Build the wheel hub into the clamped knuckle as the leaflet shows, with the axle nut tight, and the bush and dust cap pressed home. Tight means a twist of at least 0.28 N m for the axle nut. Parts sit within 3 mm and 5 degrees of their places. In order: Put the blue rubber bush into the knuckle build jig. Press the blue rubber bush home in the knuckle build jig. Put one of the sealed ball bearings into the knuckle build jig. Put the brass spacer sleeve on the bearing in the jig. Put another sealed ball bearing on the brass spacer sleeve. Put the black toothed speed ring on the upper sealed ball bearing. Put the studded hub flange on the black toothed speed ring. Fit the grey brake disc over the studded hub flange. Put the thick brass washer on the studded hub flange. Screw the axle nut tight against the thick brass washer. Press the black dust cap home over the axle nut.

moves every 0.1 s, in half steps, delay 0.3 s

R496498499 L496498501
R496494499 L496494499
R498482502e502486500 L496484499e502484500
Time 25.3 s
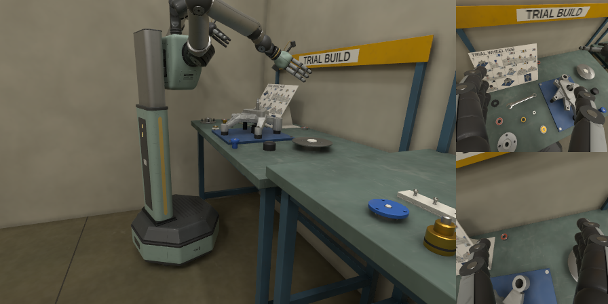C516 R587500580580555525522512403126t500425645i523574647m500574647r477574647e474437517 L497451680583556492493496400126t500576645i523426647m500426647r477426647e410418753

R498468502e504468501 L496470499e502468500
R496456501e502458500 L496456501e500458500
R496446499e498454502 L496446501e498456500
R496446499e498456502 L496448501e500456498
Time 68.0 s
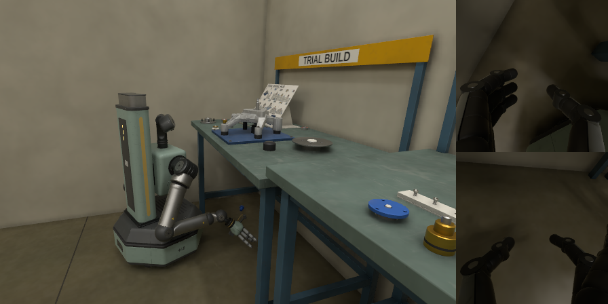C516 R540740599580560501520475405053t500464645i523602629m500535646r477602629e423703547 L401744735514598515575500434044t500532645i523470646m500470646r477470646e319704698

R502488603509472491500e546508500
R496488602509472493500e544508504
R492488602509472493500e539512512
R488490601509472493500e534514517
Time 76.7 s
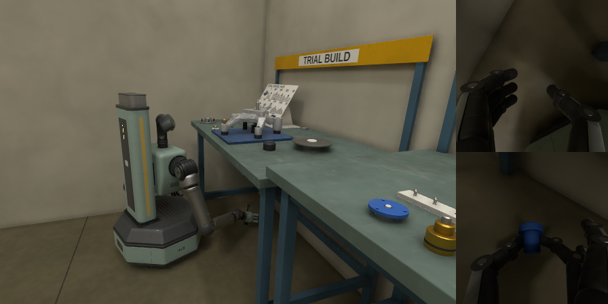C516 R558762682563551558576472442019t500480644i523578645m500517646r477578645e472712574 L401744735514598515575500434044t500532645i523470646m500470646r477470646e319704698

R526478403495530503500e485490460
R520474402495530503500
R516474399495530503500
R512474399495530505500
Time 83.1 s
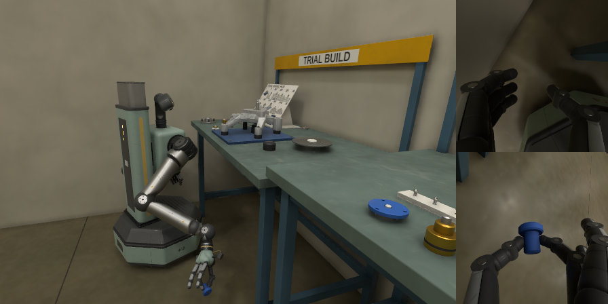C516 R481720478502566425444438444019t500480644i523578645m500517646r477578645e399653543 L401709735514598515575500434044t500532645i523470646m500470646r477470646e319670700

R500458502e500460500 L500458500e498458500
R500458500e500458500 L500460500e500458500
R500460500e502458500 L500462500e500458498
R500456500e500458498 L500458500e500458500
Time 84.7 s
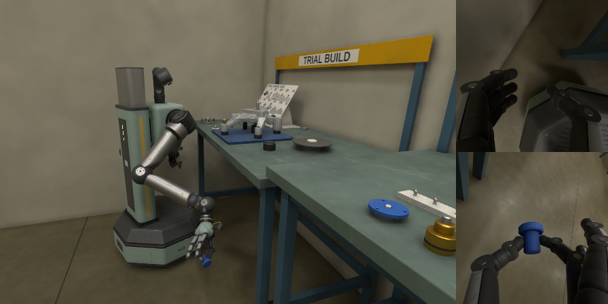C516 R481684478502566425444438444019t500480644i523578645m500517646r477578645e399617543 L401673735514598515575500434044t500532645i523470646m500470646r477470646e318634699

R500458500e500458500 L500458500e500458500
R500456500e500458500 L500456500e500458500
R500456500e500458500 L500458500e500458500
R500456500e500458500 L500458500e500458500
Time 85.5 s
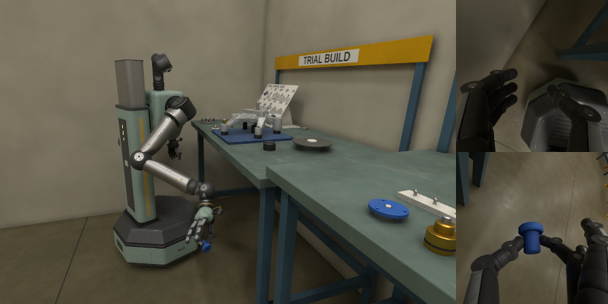C516 R481666478502566425444438444019t500480644i523578645m500517646r477578645e398599543 L401655735514598515575500434044t500532645i523470646m500470646r477470646e318616700

R500468502e504462499 L500468500e503462490
R500472500e504466499 L500474500e504468488
R500480500e502478500 L500480500e501478494
R500486502e500488500 L500488502e498488500
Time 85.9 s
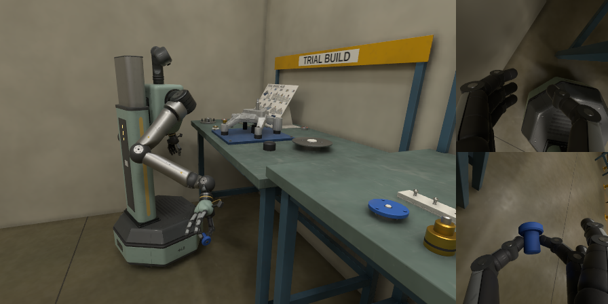C516 R481658478502566425444438444019t500480644i523578645m500517646r477578645e399590543 L401647735514598515575500434044t500532645i523470646m500470646r477470646e319607699

R500492502e500494500 L500494502e498494502
Re500498498 Le498498502
L500498500
hold
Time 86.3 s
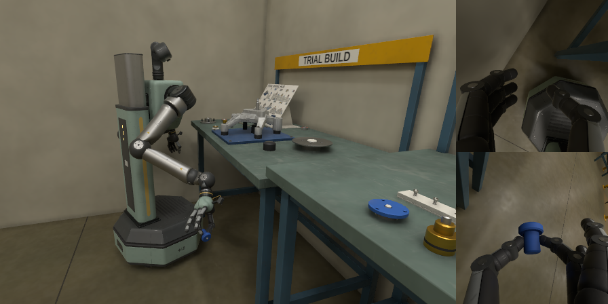C516 R481655478502566425444438444019t500480644i523578645m500517646r477578645e399587543 L401644735514598515575500434044t500532645i523470646m500470646r477470646e319604698

hold
hold
R500494500t500514495i500499500m500481493 L500496500
R500488500e502490500 L500490500e498490500
R500482500e502482500 L500482502e500480498
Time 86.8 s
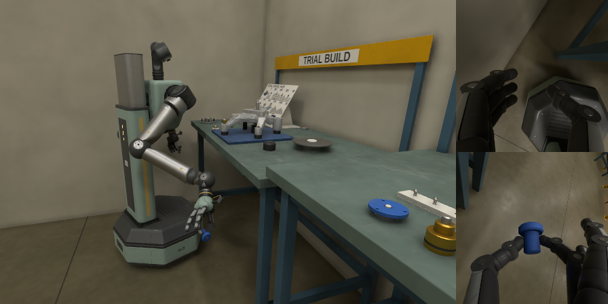C516 R481655478502566425444438444019t500480644i523578645m500517646r477578645e399587543 L401644735514598515575500434044t500532645i523470646m500470646r477470646e319604698

R500474500e502474498 L500474502e500474498
R500468502e502468498 L500468500e500468498
R500460502e502462500 L500462500e500460500
R500454500e500458500 L500456500e500456502
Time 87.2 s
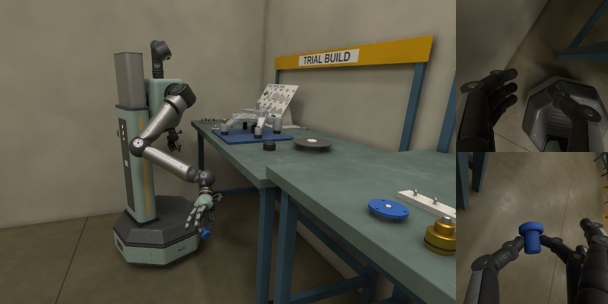C516 R481652478502566425444438444019t500481644i523577645m500517646r477578645e399583543 L401640735514598515575500434044t500532645i523470646m500470646r477470646e319601698

R500450500e498456500 L500450500e497454508
R500446500e498456500 L500446500e495452509
R500448500e500456500 L500450500e497454506
R500456500e500458498 L500458500e500458500
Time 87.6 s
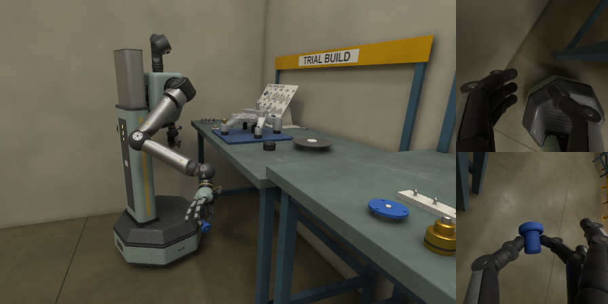C516 R481642478502566425444438444019t500481644i523577645m500518646r477578645e399574543 L401631734514598516575500434044t500532645i523470646m500470646r477470646e319591699

R500458500e502458498 L500460500e500460498
R500458500e502460498 L500460502e500460500
R500456500m500479492e500458500 L500456502e500458502
R500460502e502460500 L500460500e500460498
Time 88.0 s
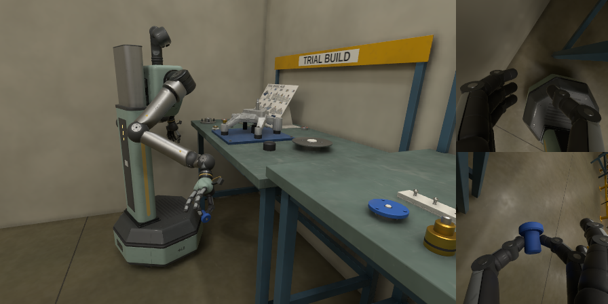C516 R481632478502566425444438444019t500481644i523577645m500518646r477578645e398565543 L401621734514598515575500434044t500532645i523470646m500470646r477470646e318582699

R500458502e500460500 L502460500e500460500
R500458500e500458498 L500460500e500458500
R500458500e502458498 L500460500e500458498
R500458500e502458500 L500458500e500458498
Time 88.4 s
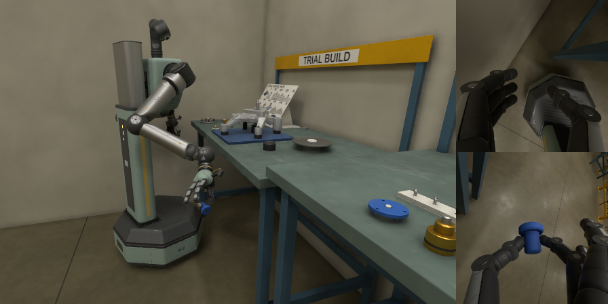C516 R481623478502566425444438444019t500481644i523577645m500517647r477578645e398556543 L401612734514598515575500434044t500532645i523470646m500470646r477470646e318573700

R500454500e500456500 L500454500e500456502
R500456500e500458500 L500456502e500458500
R500458502e502460500 L500460502e500460498
R500456502e500458500 L500458500e500458500
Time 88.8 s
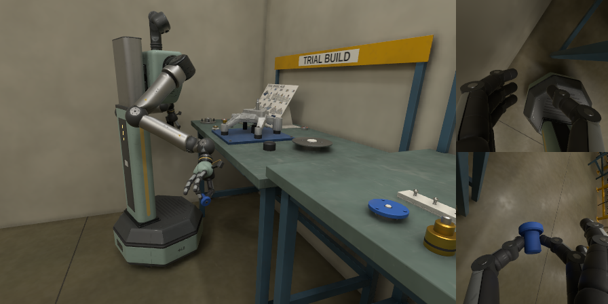C516 R481614478502566425444438444019t500481644i523577645m500517647r477578645e398547543 L401602734514598515575500434044t500532645i523470646m500470646r477470646e318564700

R500456500e500458498 L500458500e500456500
R500456500e500458498 L500458500e500458502
R500458500e502460500 L500458500e500460500
R500460500e502460500 L502460500e500460498
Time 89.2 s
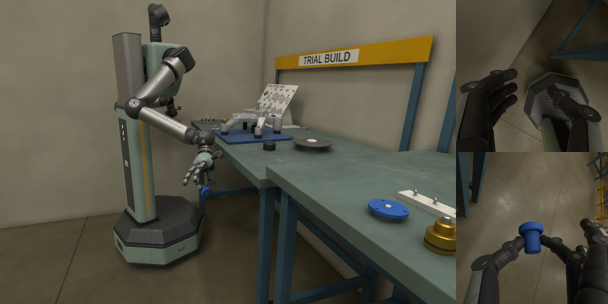C516 R481605478502566425444438444019t500481644i523577645m500517647r477578645e398538543 L401593735514598515575500434044t500532645i523470646m500470646r477470646e318554700

R500458500e502458500 L500460502e500458498
R500456502e502456498 L500458502e500456500
R500454502e500456498 L500456500e498456502
R500454500e500458498 L500456500e498458500
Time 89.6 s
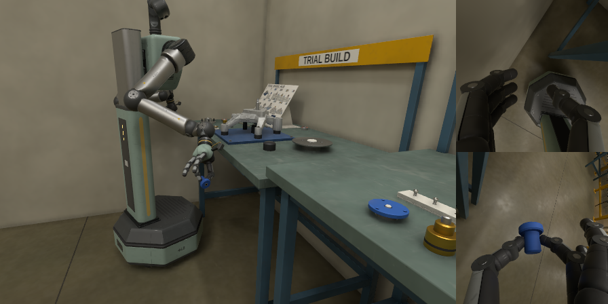C516 R481596478502566425444438444019t500481644i523577645m500517647r477578645e398529543 L401585735514598515575500434044t500532645i523470646m500470646r477470646e318545699

R500458500e502460500 L500458500e500460500
R500458500e502460500 L500458500e500458500
R500458502e502458500 L500460502e500458500
R500458502e502458498 L500458502e500458498
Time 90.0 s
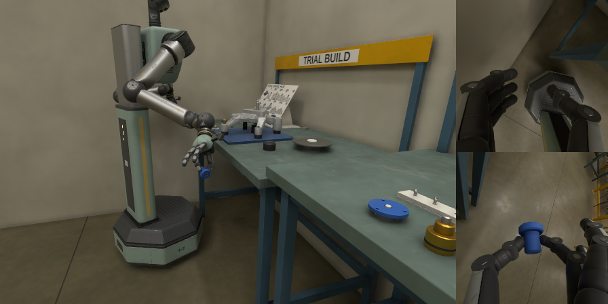C516 R481586478502566425444438444019t500481644i523577645m500517647r477578645e398519543 L401575734514598515575500434044t500532645i523470646m500470646r477470646e318536700

R500458500e502458498 L502458500e500458498
R500458500e502458500 L500460500e500458498
R500458500e502458500 L500460500e501458496
R500464502e504460499 L500464500e503460492
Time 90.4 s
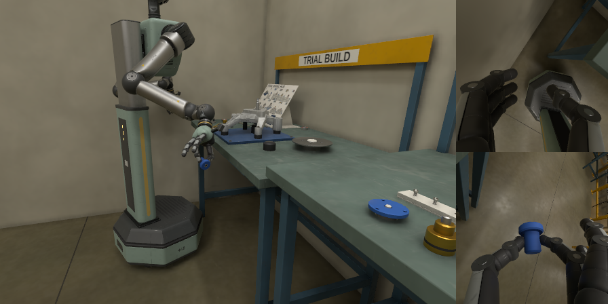C516 R481577478502566425444438444019t500481644i523577645m500517647r477578645e399510543 L401566734514598515575500434044t500532645i523470646m500470646r477470646e319527699

R500472502e504464499 L500472502e503466490
R502480500e502476498 L500480502e503478494
R502486500e500488500 L500488502e500488500
Re500496500 L500494500e498494502
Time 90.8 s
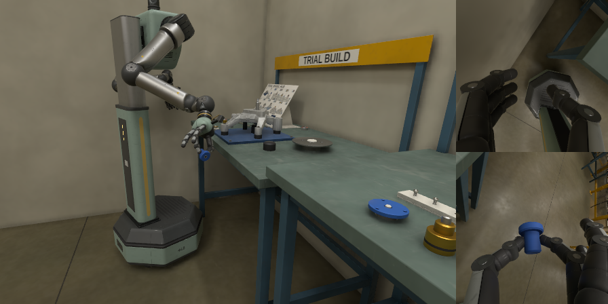C516 R481570478502566425444438444019t500481644i523577645m500517647r477578645e399502543 L401559734514598515575500434044t500532645i523470646m500470646r477470646e319519698

Le498498502
hold
hold
hold
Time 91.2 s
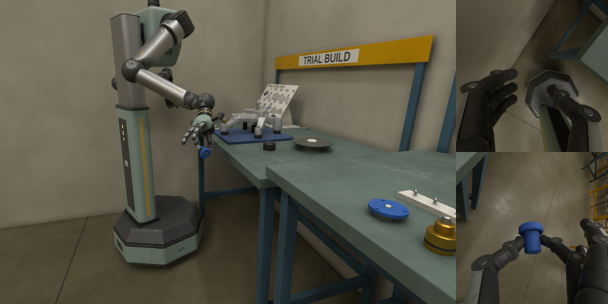C516 R481569478502566425444438444019t500481644i523577645m500517647r477578645e399500543 L401557734514598515575500434044t500532645i523470646m500470646r477470646e319517698

Lt500502501i500496501m500498501r500496501
Lt500513504i500481503m500487503r500483502
Lt500525504i500453498m500472503r500456499
Lt500535501i500440487m500463500r500443489
Lt500532498i500449480m500469497r500454486
Lt500522496r500473487
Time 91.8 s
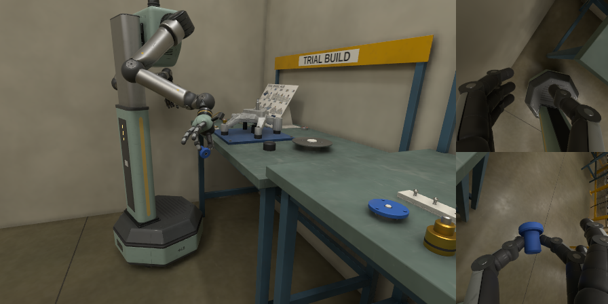C516 R481569478502566425444438444019t500481644i523577645m500517647r477578645e399500543 L401557734514598515575500434067t500542648i523450650m500457650r477452649e319517698

Lt500513496i500487491r500483489
Lm500497499r500489492
Rt500513495m500479490 Li500497498
R507494505500496500500 L503504505504500501500t500498499m500503500
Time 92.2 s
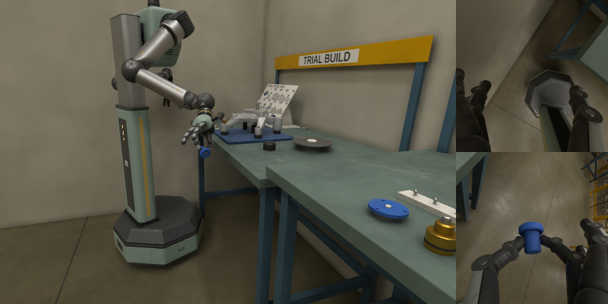C516 R481568478502566425444438444019t500481644i523577645m500517647r477578645e399500543 L401557734514598515575500434126t500572647i523400631m500427647r477404634e319517698

R522490513498492498500 L511512508510500501500t500494500m500507500
R543482526499486496500 L519516511514500502500t500491500m500510500
R563476537501480494500 L525516512518500501500t500490500m500510500
R578472545501474494500e513516508 L527512512519502497500t500491499m500510499
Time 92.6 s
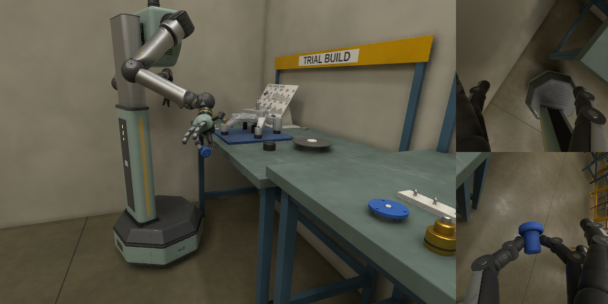C516 R483568479505565425446438443019t500481644i523577645m500517646r477578645e399500542 L402558735514597519575502434124t500572645i523397629m500430647r477398629e319517699

R584468548501472492500 L527508512517504492500t500492499m500510499
R588466549499470492500 L531502510515504492500t500494500m500511500
R588468547499470492500 L535496509516506490500t500494500m500511500
R588468551501472490500e523510493 L539494508514508488500t500493500m500511500
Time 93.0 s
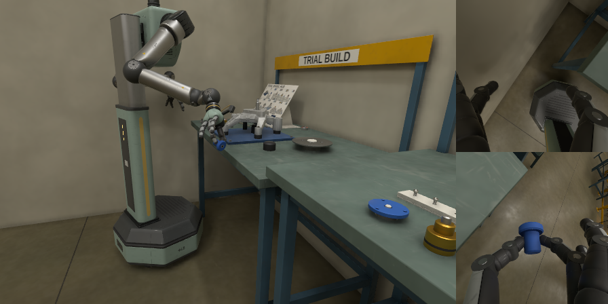C516 R500562489521565427454441434019t500481644i523577645m500517646r477578645e402502543 L408561738516594531574510434100t500561645i523397629m500444647r477398629e318514705

R588466553501472490500 L538492503512508488500t500492500m500511500
R585464554499472492500 L540488502510508487500t500491500m500511500
R583464556499472492500e529514498 L540484502508508485500t500491500m500505500e515530423
R579466558501470492500e526512500 L540484500508508485500t500491500m500505500e518536385
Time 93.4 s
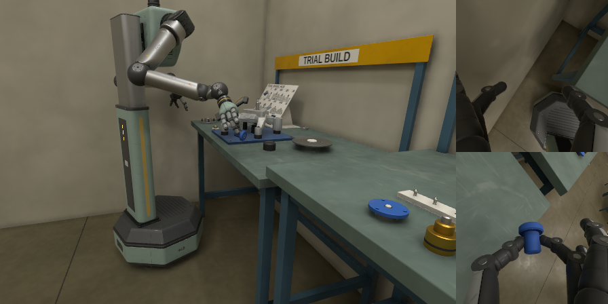C516 R519555499540563434465444425019t500481644i523577645m500517646r477578645e407504541 L416560739524589540572511431080t500554645i523397629m500456646r477398629e319514709

R576464559501470490500e524512499 L538482499508510487500t500491500m500503500e520526388
R574462565499468490500e526510500 L536482499508510487500t500491500e520518402
R569462568499468490500e525508497 L536482499506510487500t500501500m500502500e517512424
R567458572497466490500e525504493 L539480497504510484500t500494499i500502501m500514498r500501501e516508442
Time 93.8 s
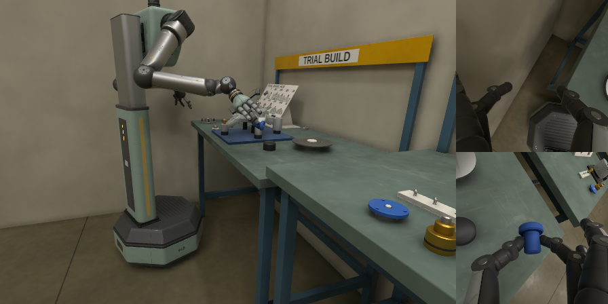C516 R537547512558560444479445419019t500481644i523577645m500517646r477578645e414507540 L425557740536583542568508427064t500545645i523397629m500463647r477398629e323520690

R562456575497464490500e525502491 L539480497504510484500t500499500i500501500m500501500r500500499e514506458
R556458577497466490500e526500489 L537480495504510486500t500495499i500499499e514504472
R553458580497468490500e532500488 L537480493504510486500t500497500
R551458582497470492500e538500489 L539480493504510484500t500497500
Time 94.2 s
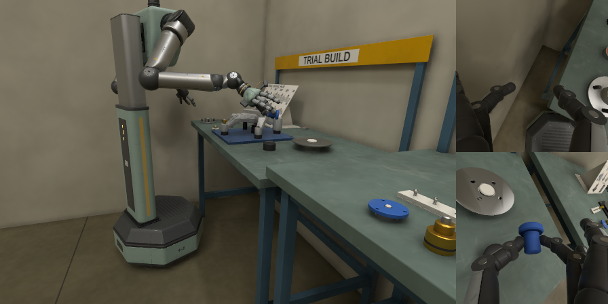C516 R552538527574554460495444417019t500481644i523577645m500517646r477578645e419508539 L434553739547577542563504422051t500540645i523399630m500471646r477398630e327523678

R549456584499470492500e540500489 L539480493502512486500r500498498
R544456587497468492500e538498487 L537480493502512486500m500499500
R540456588497466490500e538496485 L538480491502512486500r500498498
R534458590497464490500e536492485 L536480489500512486500r500495496
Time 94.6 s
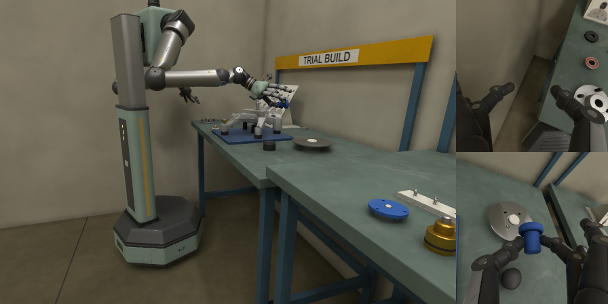C516 R564529545584548477511442419019t500481644i523577645m500517646r477578645e427508536 L443548738558571540557500418054t500537645i523397629m500466647r477402633e329524676

R528460589497464490500e537488483 L536480489500512486500
R524460588495464491500 L536482489500512486500
R519460594495464491500 L538482487500512488500
R515460597497466490500 L538480487498512488500
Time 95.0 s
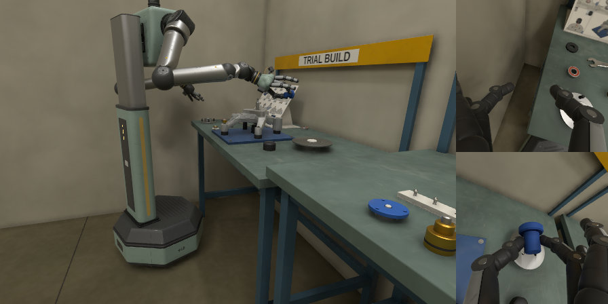C516 R572521565591542498526439425019t500481644i523577645m500517646r477578645e436507533 L451544735568564535549496413054t500537645i523397629m500465647r477400632e332525679

R512462599497466490500 L536482485498514488500
R507466596497464492500e548484489 L534484485496514487500
R503470591497462492500e549478485 L535484483496514487500
R497474591497462494500e548480489 L535486483496514487500
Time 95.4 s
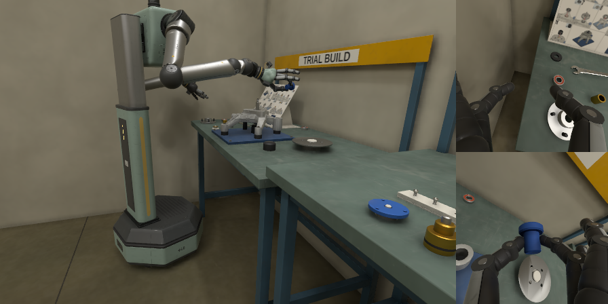C516 R576513586591536520540434436019t500481644i523577645m500517646r477578645e445505531 L460540732576558528541491409054t500537645i523397629m500465647r477398630e335527683

R491476592497462494500e549482495 L535486481494514487500
R487476595499462494500e549482497 L533484478493514489500
R483480595499462494500e551484499 L531486478493514491500
R479484592499462494500e552482501 L532486476491514491500
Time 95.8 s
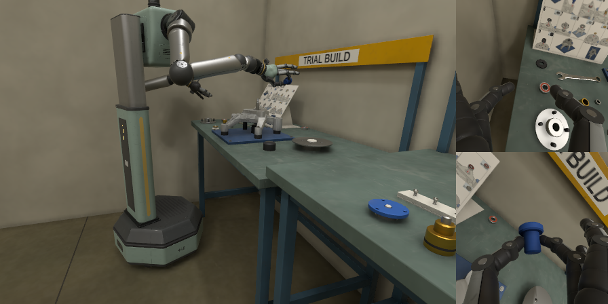C516 R576507606584532544553430451019t500481644i523577645m500517646r477578645e456501529 L468537728584552518530484406054t500537645i523397629m500465647r477398630e339528689

R478490588501462496500 L532486476491514491500
R474492585500460498500 L530486476491514491500
R466496584500460498500 L528486474491514491500
R464500584502460500500 L528486474491514491500
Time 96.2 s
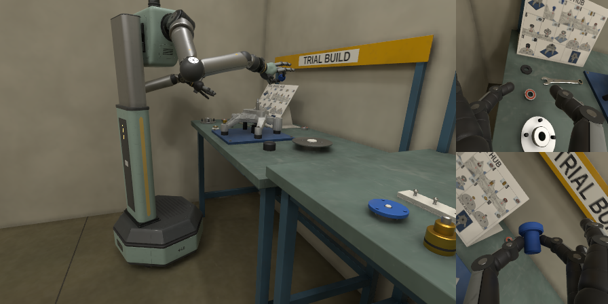C516 R573504627569530566561428468019t500481644i523577645m500517646r477578645e467498529 L476534722588547506519477405054t500537645i523397629m500465647r477398630e344529694

R460502581506462503500 L528486472491516493500
R459504577505462505500e554482518 L528486472491516495500
R457508575505462507500e555482522 L527484469489514494500
R453512574505462507500e552490530 L525484469489514494500
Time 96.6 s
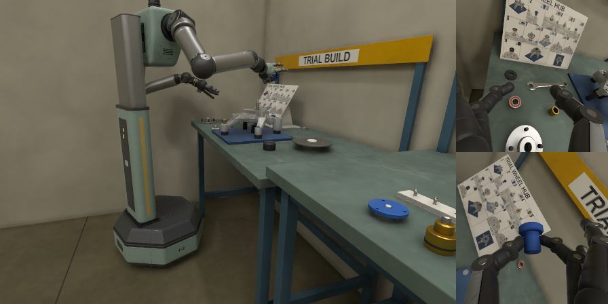C516 R565505645547529583569429486019t500481644i523577645m500517646r477578645e478495532 L483531716591541494507469405054t500537645i523397629m500465647r477398630e350530698

R450514572507462509500e548500535 L525484467489516494500
R446514567509462511500e545506541 L525486469491516495500
R442518565508464513500 L525484469491516495500
R440520564508464513500 L523484469489514494500
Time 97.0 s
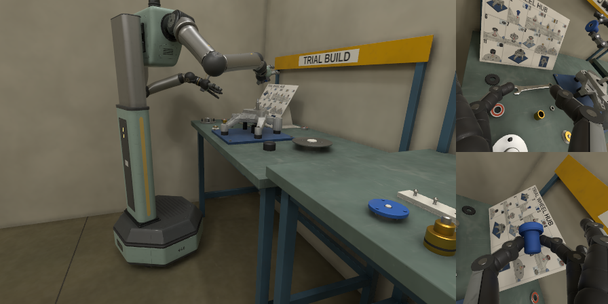C516 R555508662521527594574433503019t500481644i523577645m500517646r477578645e489493538 L489528709591537481496462408054t500537645i523397629m500465647r477398630e357530702

R441520560508466515500 L520486473491512495500
R438522556508466517500 L513490480494510497500
R434526553508466517500
R432530549507466519500
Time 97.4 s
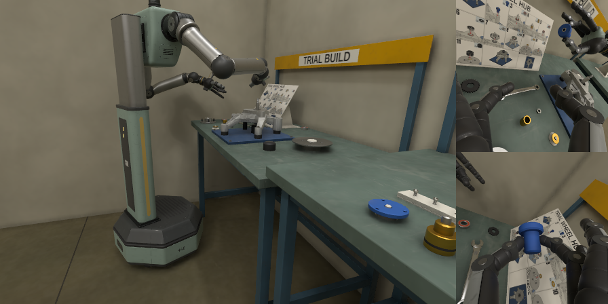C516 R543512675492522597578440519019t500481644i523577645m500517646r477578645e497496548 L494526702589532469485455412054t500537645i523397629m500465647r477398630e363530704

R431532543505468521500
R428538538505468521500
R427542532503468521500 L498498500
R428548526501470522500
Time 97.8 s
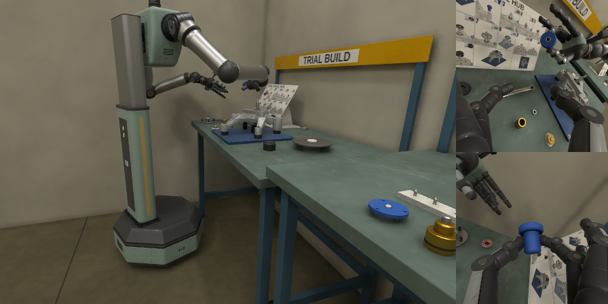C516 R529519686466513593579451536019t500481644i523577645m500517646r477578645e502501562 L495525701589531466483455413054t500537645i523397629m500465647r477398630e365530705

R429552518501472522500
R440546510499476518500
R455532506498482512500
R471518504499490508500
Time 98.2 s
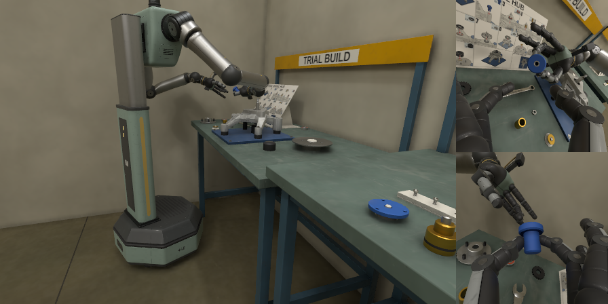C516 R514529691445503583577463552019t500481644i523577645m500517646r477578645e505504575 L495525701589532466483455413054t500537645i523397629m500465647r477398630e365530705

hold
hold
hold
hold
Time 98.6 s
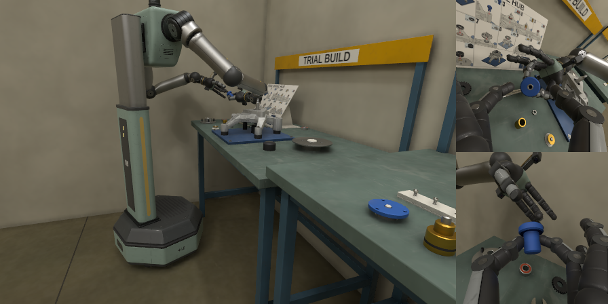C516 R508534692438500578574469559019t500481644i523577645m500517646r477578645e506504581 L495525701589531466483455413054t500537645i523397629m500465647r477398630e365530705

L498500500498500500500
R496498499
R494498499
hold
hold
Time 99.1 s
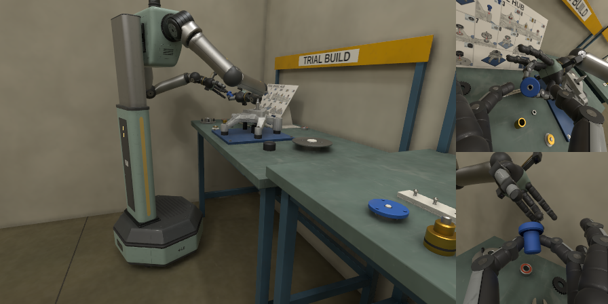C516 R508534692438500578574468559019t500481644i523577645m500517646r477578645e506504581 L495525701589531466483454413054t500537645i523397629m500465647r477398630e365530705

hold
L505510495
L514524490502502502500
L518526488
L518522488
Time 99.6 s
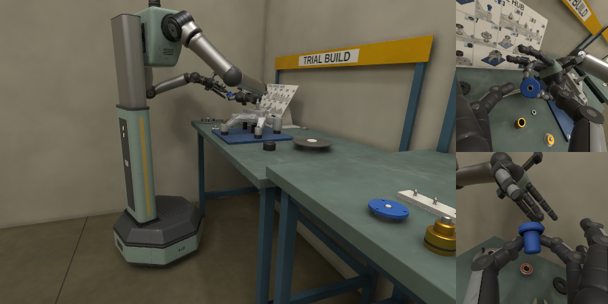C516 R507534692438500578574469559019t500481644i523577645m500517646r477578645e506504581 L496526700589531466483454413054t500537645i523397629m500465647r477398630e365530705

L514518488
R496498499 L509510491t500498500m500502500
L505506495t500495500m500505500
L501502496t500492500m500508500
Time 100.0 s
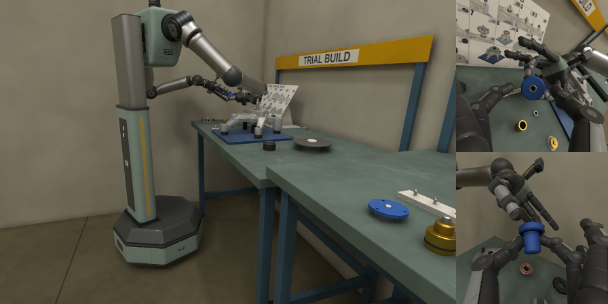C516 R507534692438500578574469559019t500481644i523577645m500517646r477578645e506504581 L500531698588532465483454413054t500537645i523397629m500465647r477398630e368531703

Lt500489500m500511500
Lt500498500i500501501m500503500
L498498502t500493499i500503503m500510498r500501500
Lt500489497i500506505m500516495r500504503
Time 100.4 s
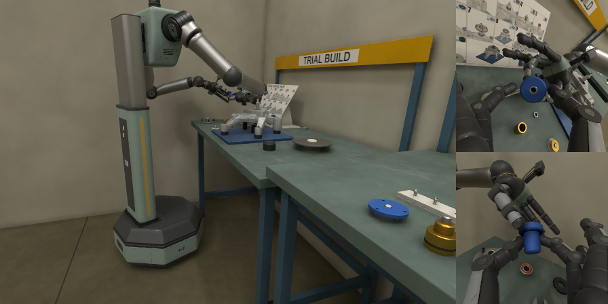C516 R507534692438500578574468559019t500481644i523577645m500517646r477578645e506504581 L501532697588532466483454413040t500530645i523397629m500472647r477398630e368531702

Lt500485495i500506505m500522492r500506505
Lt500485495i500506505m500520493r500506505
Lt500484495i500506505m500521492r500504503
Li500506505r500503502
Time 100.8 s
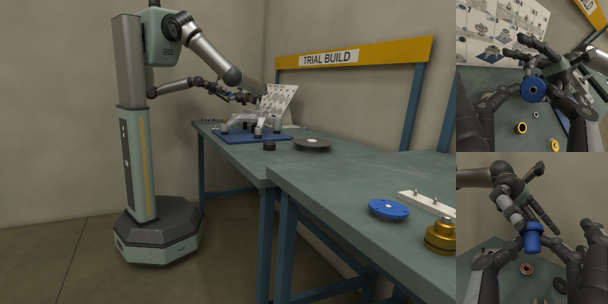C516 R507534692438500578574468559019t500481644i523577645m500517646r477578645e506504581 L501532697588532466483454413033t500528645i523402633m500477646r477405636e368531702

Li500506504r500503502
Li500504503
L496498499i500503502r500503502
L494496499i500504502
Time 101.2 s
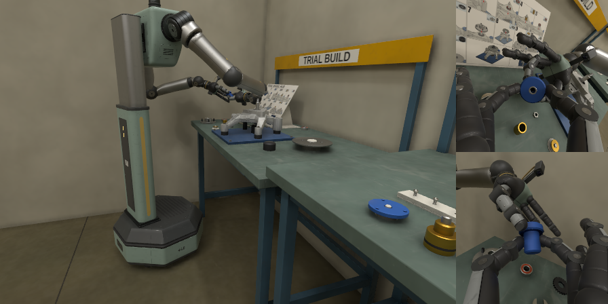C516 R507534692438500578574468559019t500481644i523577645m500517646r477578645e506504581 L501532697588532466483454413033t500527644i523409638m500477646r477410639e368531702

Li500501501
Li500502501
Li500503502
Li500502501
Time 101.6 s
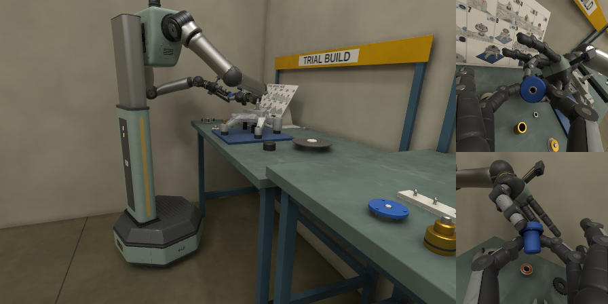C516 R507534692438500578574468559019t500481644i523577645m500517646r477578645e506504581 L501532697588532466483454413033t500527644i523412641m500476646r477413641e368531702

Rt500507498m500489496 Li500502501
R498498500500498500500t500501500m500499500
Rt500499500m500501500
Li500502501
Rt500499499m500500499
